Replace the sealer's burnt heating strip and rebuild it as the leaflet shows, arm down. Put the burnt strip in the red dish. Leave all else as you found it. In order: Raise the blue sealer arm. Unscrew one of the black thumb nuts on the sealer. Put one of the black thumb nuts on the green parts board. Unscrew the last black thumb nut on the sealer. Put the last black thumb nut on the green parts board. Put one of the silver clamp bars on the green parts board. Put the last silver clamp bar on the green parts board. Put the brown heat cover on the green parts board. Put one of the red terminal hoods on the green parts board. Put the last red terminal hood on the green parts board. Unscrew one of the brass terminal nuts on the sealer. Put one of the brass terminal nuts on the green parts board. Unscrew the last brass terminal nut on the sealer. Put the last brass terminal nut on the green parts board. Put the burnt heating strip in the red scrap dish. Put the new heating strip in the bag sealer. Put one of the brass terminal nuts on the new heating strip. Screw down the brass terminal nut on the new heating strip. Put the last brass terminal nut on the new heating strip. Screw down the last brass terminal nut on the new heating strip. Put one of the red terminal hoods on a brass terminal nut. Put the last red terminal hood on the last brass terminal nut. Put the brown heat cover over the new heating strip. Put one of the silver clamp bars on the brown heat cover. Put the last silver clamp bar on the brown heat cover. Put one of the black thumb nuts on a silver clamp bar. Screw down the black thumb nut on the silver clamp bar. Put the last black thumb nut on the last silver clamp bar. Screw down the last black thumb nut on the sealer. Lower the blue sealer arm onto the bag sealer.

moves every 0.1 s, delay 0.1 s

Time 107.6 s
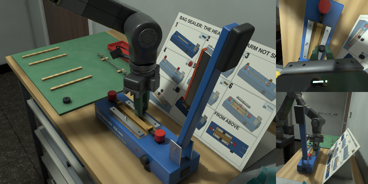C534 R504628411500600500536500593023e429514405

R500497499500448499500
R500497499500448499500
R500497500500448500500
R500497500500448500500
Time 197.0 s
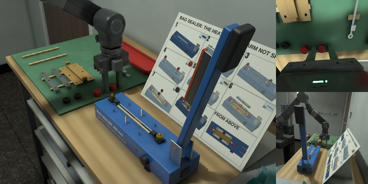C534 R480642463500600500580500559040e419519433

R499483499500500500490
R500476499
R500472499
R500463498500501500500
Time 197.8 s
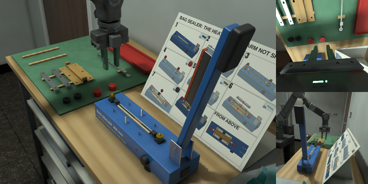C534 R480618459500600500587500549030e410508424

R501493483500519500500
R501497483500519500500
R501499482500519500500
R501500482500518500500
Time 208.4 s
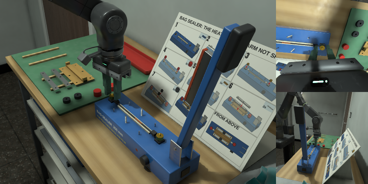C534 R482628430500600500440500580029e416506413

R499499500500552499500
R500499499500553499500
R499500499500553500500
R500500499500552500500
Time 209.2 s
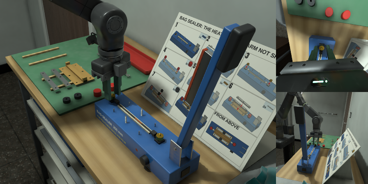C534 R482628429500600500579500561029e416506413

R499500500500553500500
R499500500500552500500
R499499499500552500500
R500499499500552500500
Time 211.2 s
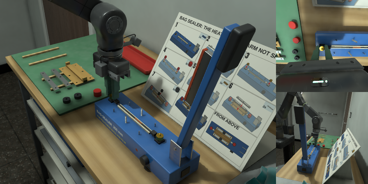C534 R482628430500600500567500426017e416506413

R499497499500490500500
R500497499500480500500
R500497499500466500500
R500497499500454500500
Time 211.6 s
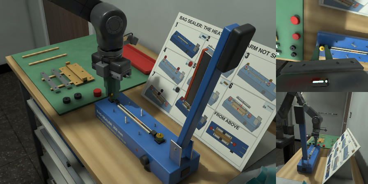C534 R482628430500600500586500449017e416506413

R500497499500449500500
R500497498500448500500
R500497498500447500500
R500497498500447500500
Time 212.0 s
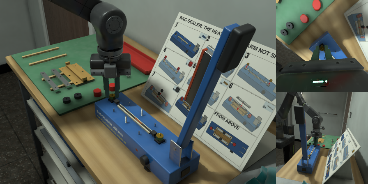C534 R482628430500600500597500522017e415506413

R501497499500448500500
R501497499500448500500
R501497499500447499500
R501497499500447499500
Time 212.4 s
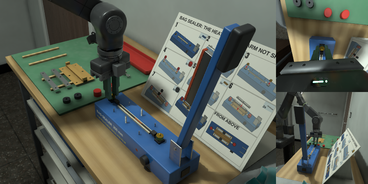C534 R482628430499600500554500584017e415506413

R501497499500448499500
R502497499500448500500
R502497499500447500500
R502497500501447499500
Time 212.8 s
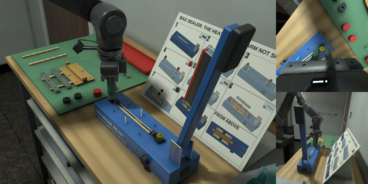C534 R482628429499600499480500598017e416506413

R502497500501448499500
R502498500501448499500
R502498500501447499500
R501498500501447499500
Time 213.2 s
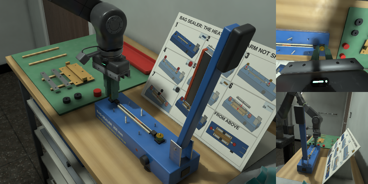C534 R482628429499600499417500556017e416506413

R501498500501448499500
R501498500501448500500
R501498500500448500500
R500498501500447500500
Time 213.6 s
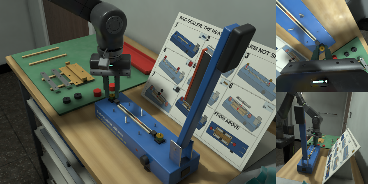C534 R482628429500600500401499483017e416506413

R500498501501447500500
R500498501501448500500
R500498500501448500500
R499498500501447499500
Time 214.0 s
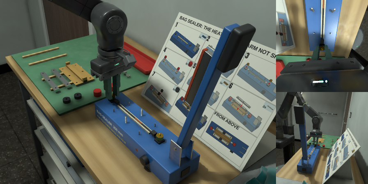C534 R482628429499600500442499419017e416506413

R499498500501448500500
R499498500500450500500
R499498500500462500500
R499498500500475500500
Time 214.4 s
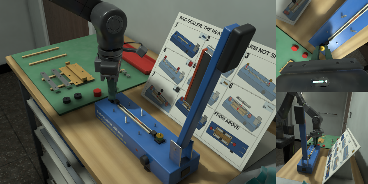C534 R482627429500600500507500400017e416506413

R499498500500486500500
R499498499500492500500
hold
hold
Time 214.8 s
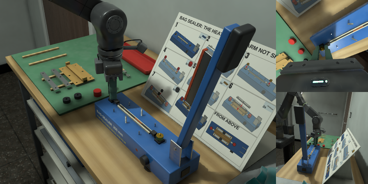C534 R482627429500600500522500402017e416506413

R499499499
R499499500500500500514
R499500500500500500512
hold
hold
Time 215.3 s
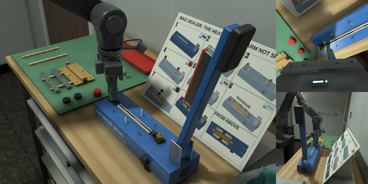C534 R482628430500600500522500402029e416506413

R499499499500502500500
R499499499500510500500
R500499499500520500500
R500500499500534500500
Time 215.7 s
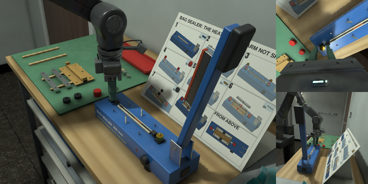C534 R482627430500600500507500400029e416506413

R499500499500546500500
R499499499500552500500
R499499499500553499500
R499499499500552499500
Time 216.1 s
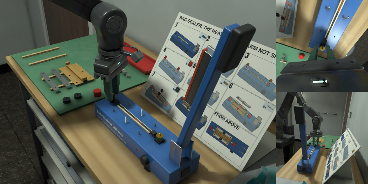C534 R482628429500600500439500421029e416506413

R499499500500552500500
R500499500500552500500
R500500499500552500500
R499500499500553500500
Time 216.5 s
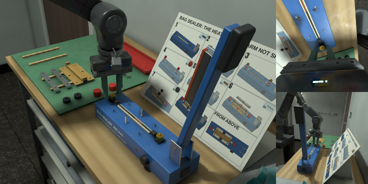C534 R482627430500600500401500486029e416506413

R499499499500553500500
R499499499500552500500
R500499499500552500500
R500500499500553500500
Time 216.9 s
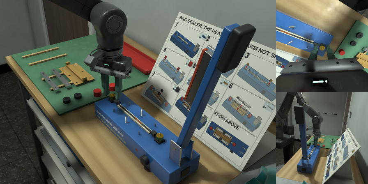C534 R482627429500600500420500560029e416506413

R499500500500553500500
R499499500500552500500
R499499500500552500500
R500499499500552499500
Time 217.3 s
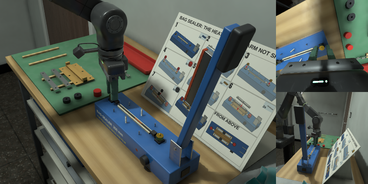C534 R482627430500600500485500599029e416506413

R499500499500552499500
R499499499500552500500
R499499499501553500500
R500500499501553500500
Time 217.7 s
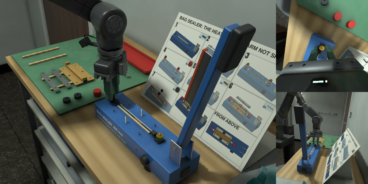C534 R482627429500600500559500581029e415506413

R500500499500552500500
R500499500500552500500
R499499500500552500500
R499499499500553500500
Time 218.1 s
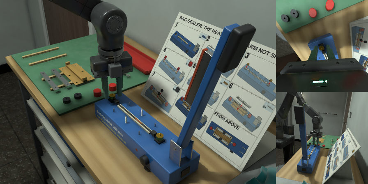C534 R482627430500600500599500517029e416506413

R499500499500553500500
R499499499500552500500
R499499499500550500500
R499499499500539500500
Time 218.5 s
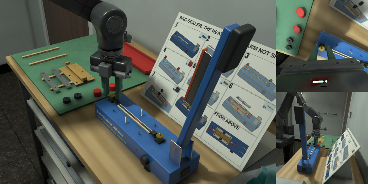C534 R482627429499600500583501444029e416506412

R499500499500525500500
R499500500500512500500
hold
hold
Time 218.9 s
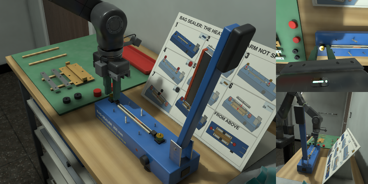C534 R482627430499600500567501426029e416506413

R500499499500500499471
hold
hold
hold
hold
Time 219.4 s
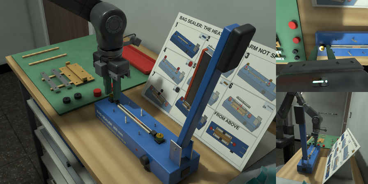C534 R482627430500600500567500426018e415506413

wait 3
R499499499
R499498499500498500500
R499498499500490500500
R499498499500479500500
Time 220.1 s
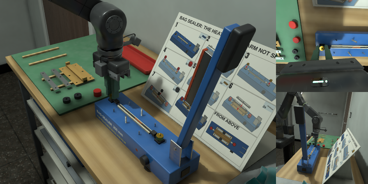C534 R482627430500600500571500430017e415506413

R499498499500465500500
R499498499500454500500
R499498499500450500500
R500498499500449500500
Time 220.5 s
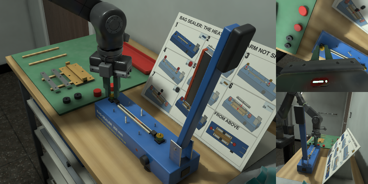C534 R482627430500600500599500484017e415506413

R500498499500448500500
R500498499500448500500
R500498499500448500500
R500498499500448500500
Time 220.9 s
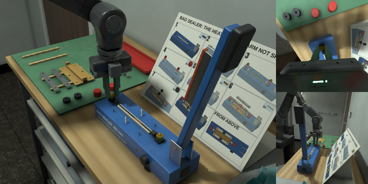C534 R482627430500600500582500557017e415506413

R501498499500447500500
R501498499500447500500
R501498499500448500500
R501498499500448499500
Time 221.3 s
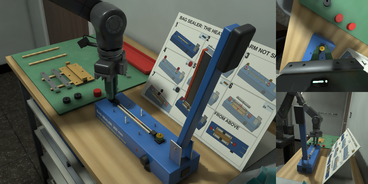C534 R482627429499600500518500598017e415506413

R501498499500448499500
R501498499500448499500
R501498500500448499500
R501498500500448500500
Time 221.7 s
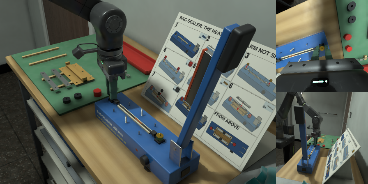C534 R482627429500600500445500583017e415506413

R501498500501448500500
R501498500501448500500
R501498500501448499500
R501498500501448499500
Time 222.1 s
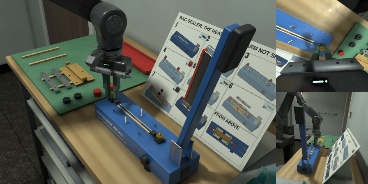C534 R482627429500600500402500521017e415506412

R500498500501448500500
R500498500500448500500
R500498500500448500500
R500498500500448500500
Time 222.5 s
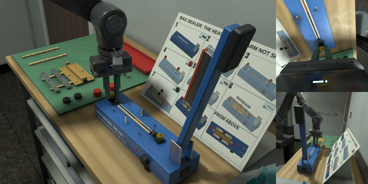C534 R482627429500600500415500447017e415506413

R500498500501448500500
R500498500501448500500
R500498500500448500500
R499499500500450499500
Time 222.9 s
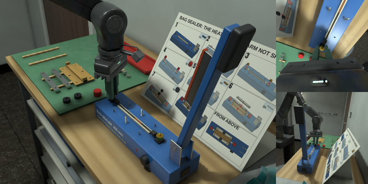C534 R482627429499600500476500403017e416506413

R499498500501461499500
R499498500500475500500
R499498499500486500500
R499499499500492500500
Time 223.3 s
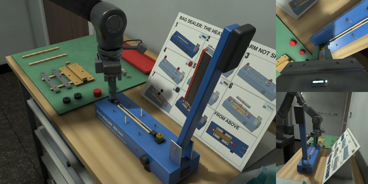C534 R482627429500600500518500402017e415506413

hold
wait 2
R499500499500500500515
R499500499500500500512
hold
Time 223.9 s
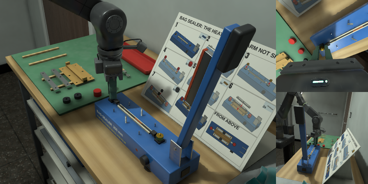C534 R482627429500600500522500402017e415506413

hold
R499500500500502500500
R499499500500510500500
R500499499500520500500
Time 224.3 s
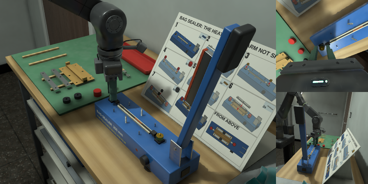C534 R482627429500600500519500402029e415506413

R500499499500534500500
R500500499500546500500
R499500500500552500500
R499499500500553500500
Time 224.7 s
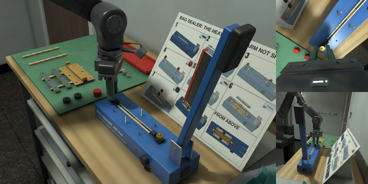C534 R482627429500600500464500407029e416506413

R499499499500552500500
R499499499500552499500
R499500499500552500500
R499500500500552500500
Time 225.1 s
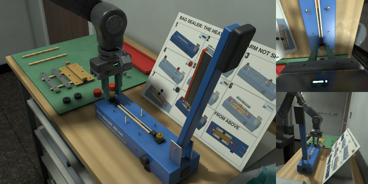C534 R482627429500600500409500458029e415506413

R500500499500553500500
R499499499500553500500
R499499499500552500500
R500499499500552500500
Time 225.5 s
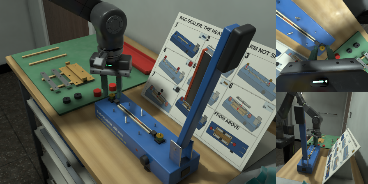C534 R482627429500600500406500535029e415506413

R500500499500552500500
R499500499500553500500
R499499500500553500500
R500499500500552500500
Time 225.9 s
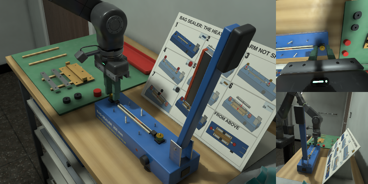C534 R482627429500600500458500591029e416506413

R500499499500552500500
R499500499500552500500
R499499499500553500500
R499499499500553500500
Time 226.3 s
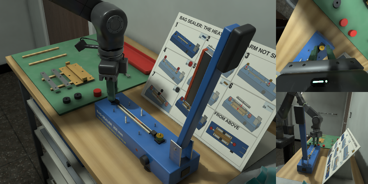C534 R482627429500600500533500594029e416506413

R499499499500552499500
R499500500500552499500
R499499500500552500500
R500499499500552500500
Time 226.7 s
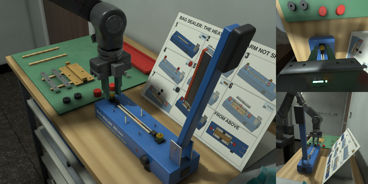C534 R482627429500600500590500544029e415506413

R500500499500553500500
R499500499500553500500
R499499499500552500500
R499499499500550499500
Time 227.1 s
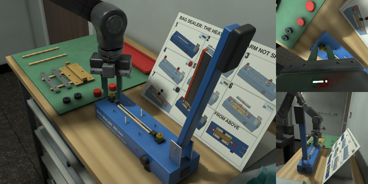C534 R482627429499600500595500468029e416506413

R500499500500539499500
R500499500500525500500
R499500500500512500500
R499500499
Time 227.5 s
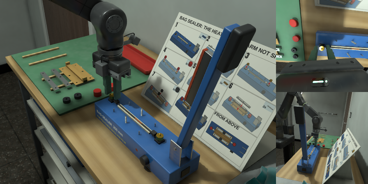C534 R482627429500600500568500427029e415506413

hold
R500499499500500500471
hold
hold
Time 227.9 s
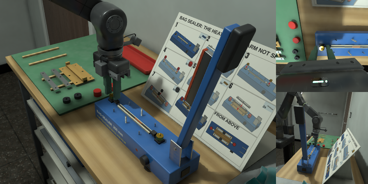C534 R482627429500600500567500426021e416506413

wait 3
R499498499
R499498499500498500500
R499497499500490500500
R499497499500479500500
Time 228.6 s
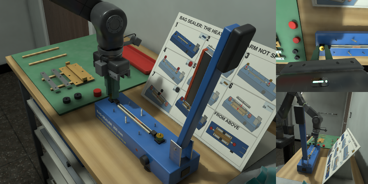C534 R482627430500600500569500428017e415506413

R500497499500465500500
R500497499500454500500
R500497499500449500500
R500497499500448500500
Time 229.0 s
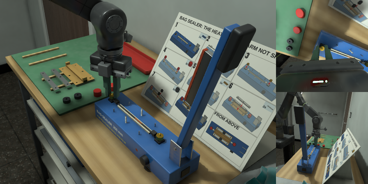C534 R482627430500600500597500475017e415506413

R500497499500448500500
R500498499500448500500
R501498499500448500500
R501498499500448500500
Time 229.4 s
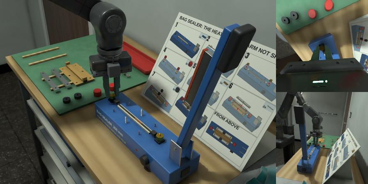C534 R482627430500600500587500549017e415506413

R501498499500448500500
R501498499500448500500
R501498499500448500500
R501499499500448500500
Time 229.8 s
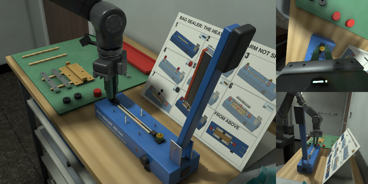C534 R482627430500600500528500596017e415506413

R501499499500448500500
R501499500501448499500
R501499500501448499500
R501499500500448499500
